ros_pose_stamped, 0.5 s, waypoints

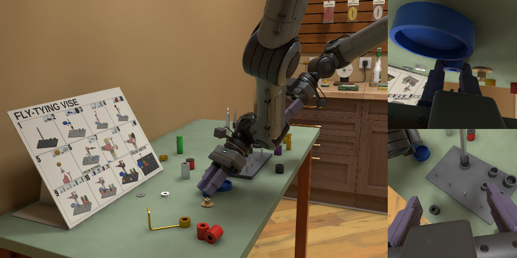R 153 -257 174, 61 46 -64, 60 -80 0, 94. L 312 36 21, 49 53 -69, -73 68 0, 24. Base. Camera 58 954 424, 29 -93 -24, -96 -29 -3
right_pose: {position: {x: 0.1532, y: -0.2567, z: 0.1738}, orientation: {x: -0.859, y: -0.287, z: -0.402, w: 0.135}}
right_gripper: {position: 0.0940}
left_pose: {position: {x: 0.3117, y: 0.0363, z: 0.0214}, orientation: {x: -0.369, y: 0.843, z: 0.157, w: 0.359}}
left_gripper: {position: 0.0242}
base: {forward: 0.0000, left: 0.0000, turn_left: 0.000}

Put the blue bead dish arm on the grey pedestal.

right_pose: {position: {x: 0.1532, y: -0.2569, z: 0.1739}, orientation: {x: -0.859, y: -0.287, z: -0.402, w: 0.135}}
left_pose: {position: {x: 0.3130, y: 0.0267, z: 0.0759}, orientation: {x: -0.311, y: 0.866, z: 0.131, w: 0.369}}
left_gripper: {position: 0.0004}
base: {forward: 0.0000, left: 0.0002, turn_left: 0.000}
